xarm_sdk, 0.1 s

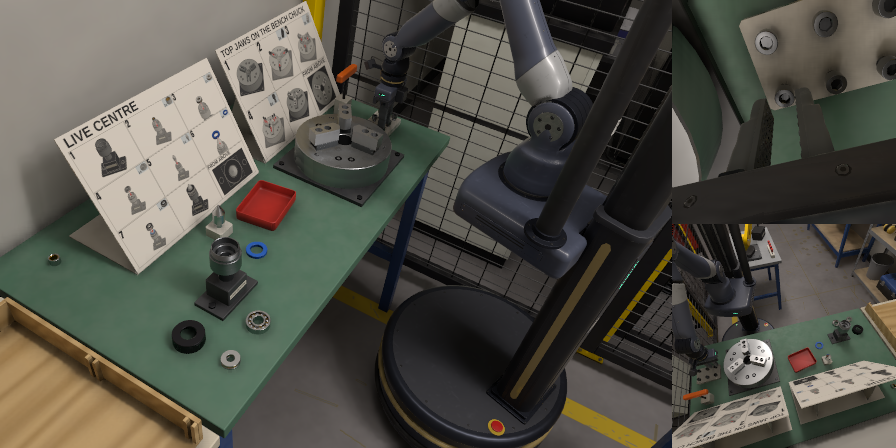R 503 30 54, 0 0 -100, 29 -96 0, 21. Base. Camera -291 1123 863, 47 -57 -67, -70 -71 11
arm.set_servo_cartesian([502.6, 29.8, 54.4, -179.8, -0.1, 16.7])
arm.set_gripper_position(162)
base.move(0.0, 0.0, 0.0)

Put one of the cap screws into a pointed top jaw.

arm.set_servo_cartesian([502.9, 29.3, 44.8, -179.7, -0.1, 16.6])
base.move(0.1, -0.2, 0.0)
